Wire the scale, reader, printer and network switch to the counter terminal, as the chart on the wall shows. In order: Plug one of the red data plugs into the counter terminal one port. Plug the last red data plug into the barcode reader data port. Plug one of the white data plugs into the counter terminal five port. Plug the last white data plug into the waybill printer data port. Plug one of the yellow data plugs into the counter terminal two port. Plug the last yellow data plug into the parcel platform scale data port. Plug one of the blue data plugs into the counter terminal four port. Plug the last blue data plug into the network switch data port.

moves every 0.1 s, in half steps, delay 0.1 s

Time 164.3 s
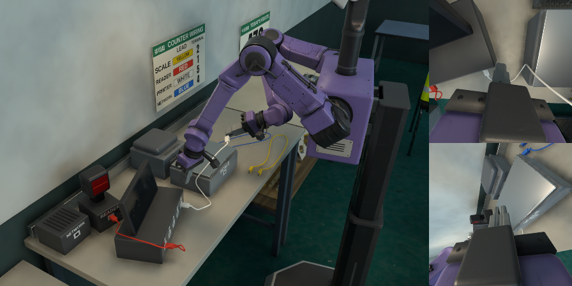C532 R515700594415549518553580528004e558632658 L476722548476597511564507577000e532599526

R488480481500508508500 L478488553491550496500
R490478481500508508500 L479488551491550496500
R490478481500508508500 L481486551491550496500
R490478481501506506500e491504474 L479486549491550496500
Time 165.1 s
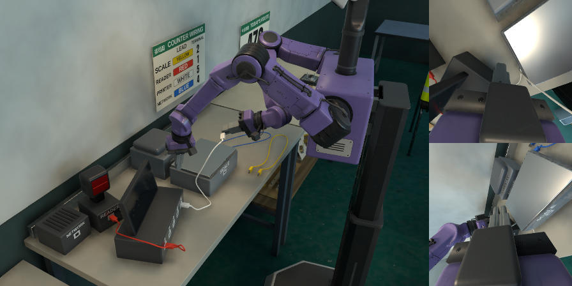C532 R511693588413543525548584524004e555632650 L469718564488599511595509529000e527605528

R488478481500506508500 L481488551491548496500
R490480481500506508500 L481486551491550496500
R489482483501506506500 L481488551491550496500
R491484486501506506500e496500481 L479488551491550496500
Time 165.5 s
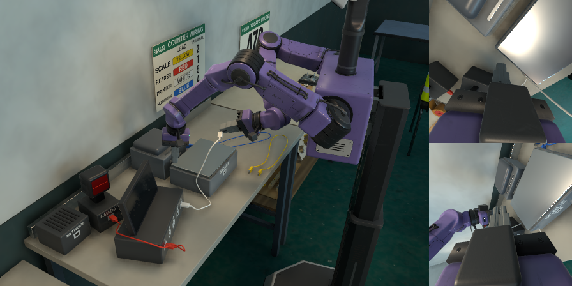C532 R509690585413539529546586523004e554631645 L466716572493599508600507501000e524610530

R490484488501506504500e496506481 L481488551491550496500
R492488488501504504500e497504485 L479488549491550496500
R494488490501504504500 L481486549491550496500
R495492493 L482488545491546496500
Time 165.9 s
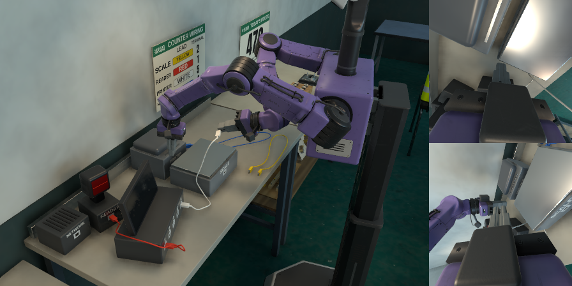C532 R507688583413537531544587522004e553631642 L463714580497600504596504473000e522617534

R495490493500502502500 L483490539492540498500
R497492493500502502500 L487492530494530499500
hold
L496498507
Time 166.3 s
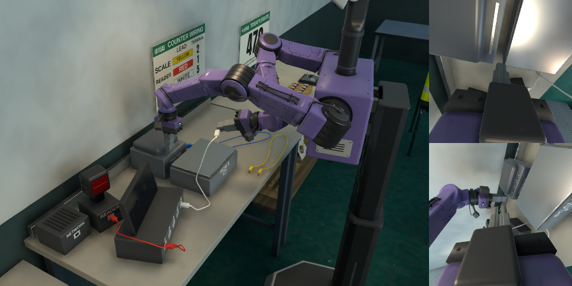C532 R506686582412536533544587521004e553631640 L460713587499600500588500453000e521625539

hold
R500500500
hold
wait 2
L502524502
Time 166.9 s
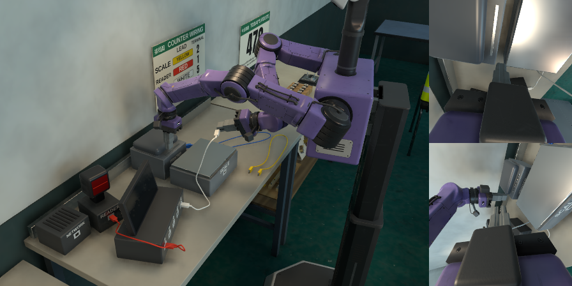C532 R506686582412535533543588521004e553631639 L460712587499600500587500451000e521626540

L502546502
L502564502500502500500
L499564504
L500558502
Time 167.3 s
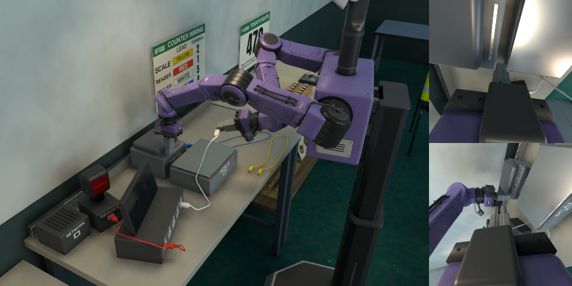C532 R506686582412535533543588521004e553631639 L460719587500600500587500451000e520629541

L500552502
L500546500
L502542500
L502530500
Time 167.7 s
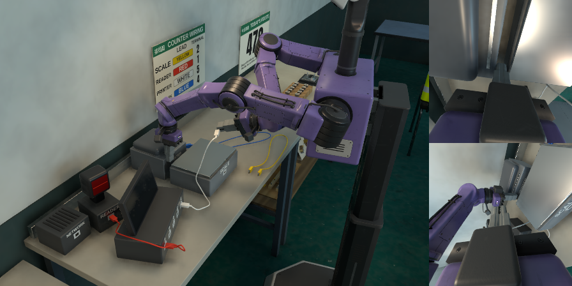C532 R506686582412535533543588521004e553631639 L460728588500600500587500451000e519636542

hold
hold
hold
hold
L502500498
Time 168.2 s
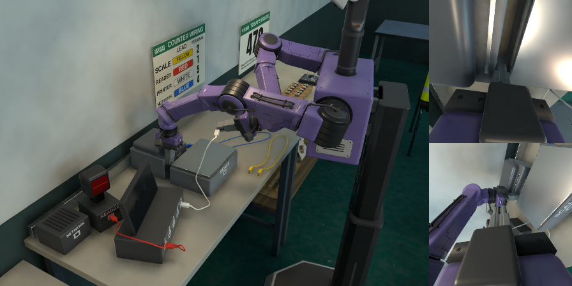C532 R506686582412535533543588521004e553631639 L460731588499600500587500451000e519638543

L505500497
L509500496
L511502494
L513504495
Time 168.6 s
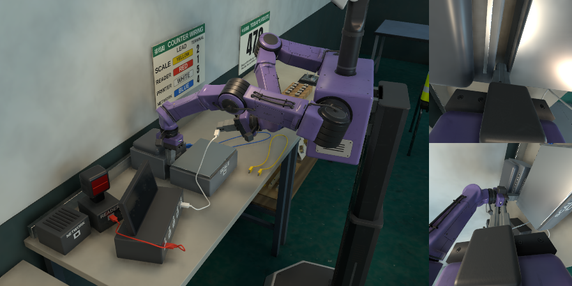C532 R506686582412535533543588521004e553631639 L461731587499600500587501451000e519637542

L511504494
L514504493
L518506492500500498500
L521508488
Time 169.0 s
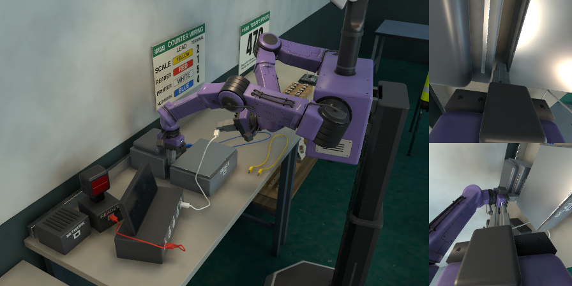C532 R506686582413536533544588521004e553631639 L461731587498600500587502451000e519635542

L525510487
L530510486
L532510482
L534510483
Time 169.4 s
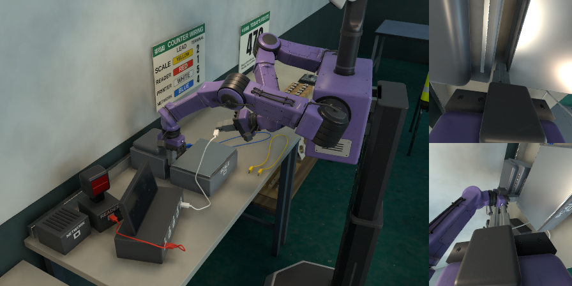C532 R506687582413536533544588521004e553631639 L462731587497600502588503452000e519632541

L536508483
L538508484
L538508486
L540508486
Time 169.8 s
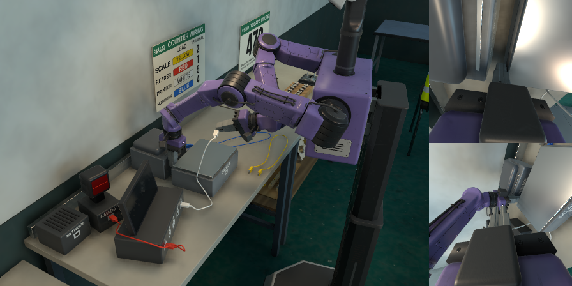C532 R505687582413536533544587521004e553631639 L463731585497600501588504452000e519630540

L540508486
L541508488
L541508488
L541508488
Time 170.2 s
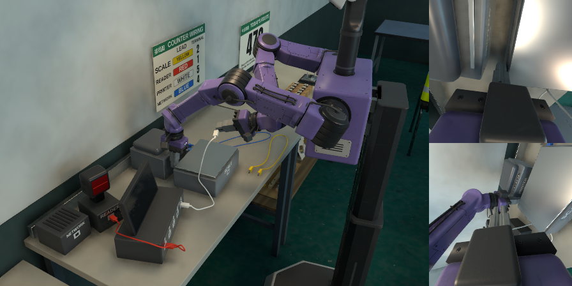C532 R505687582413536533544587521004e553631639 L465731584496600501588504452000e520628539

L541508490
L543508491
L543508491
L543508491
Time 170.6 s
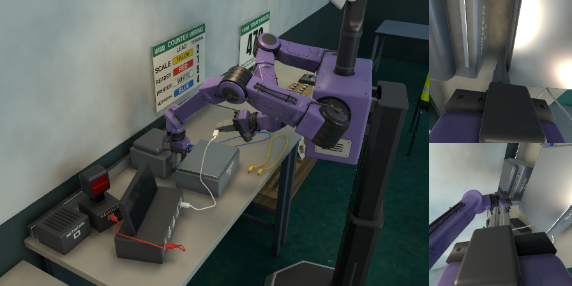C532 R505687582413536533544587521004e553631639 L466731582496600501588504452000e520626538

L543508491
L542508493
hold
hold
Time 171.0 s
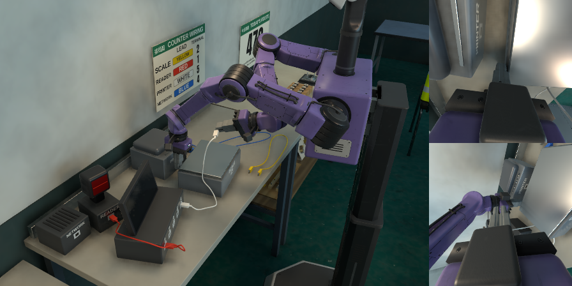C532 R505687582413536533544587521004e553631639 L469731581496600501588504452000e521624538

hold
hold
hold
hold
hold
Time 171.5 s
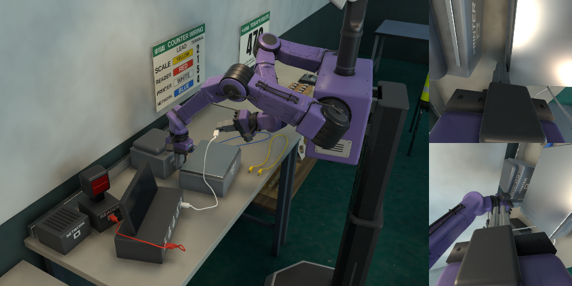C532 R506687582413536533544587521004e553631639 L469731581497600501588503452000e521624538

L529506498
L533506497
L536506495
L538508494
L540506494
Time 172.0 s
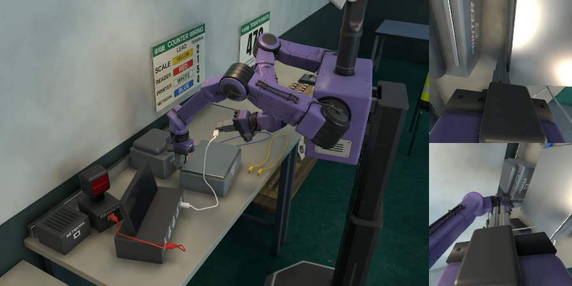C532 R505687582413536533544587521004e553631639 L470731580497600501588503452000e521623538

hold
L522504505
L504502519
L492500545500502498500
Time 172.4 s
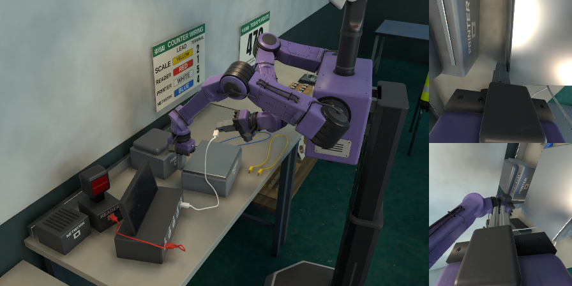C532 R505687582413536533544587521004e553631639 L471731580497600501588503452000e521622537

L485498570503502503500
L474494584505502507500
L473496586506502510500
L474498572
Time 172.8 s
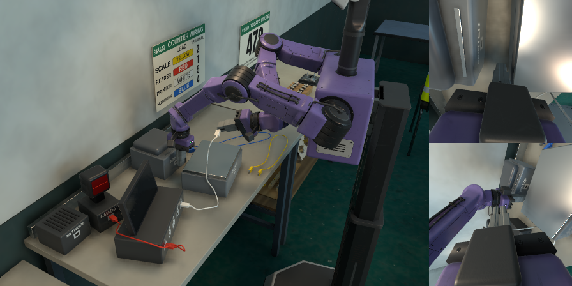C532 R507686582412535533543588521004e553631639 L470731588496600501587504451000e521628542

L478498553505500507500
L483498533
L483500521
L483502513
